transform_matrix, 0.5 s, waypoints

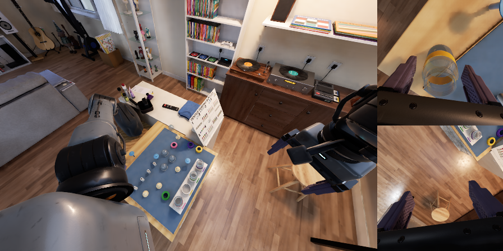R 461 47 1424, 0 0 -100, 0 100 0, 94. L -146 532 830, 0 0 -100, 92 -40 0, 78. Base. Camera 191 66 1739, 25 53 -81, 91 -42 0
right matrix: -1.000 0.000 0.000 0.461 0.000 1.000 0.000 0.047 0.000 0.000 -1.000 1.424; gripper: 0.094
left matrix: 0.402 0.916 0.001 -0.146 0.916 -0.402 -0.002 0.532 -0.001 0.001 -1.000 0.830; gripper: 0.078
base: 0.000 0.000 0.000

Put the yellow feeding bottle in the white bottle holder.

right matrix: -1.000 0.000 0.000 0.461 0.000 1.000 0.000 0.047 0.000 0.000 -1.000 1.425
left matrix: 0.403 0.915 0.005 -0.146 0.915 -0.403 0.007 0.532 0.008 0.002 -1.000 0.812
base: 0.000 -0.001 0.000
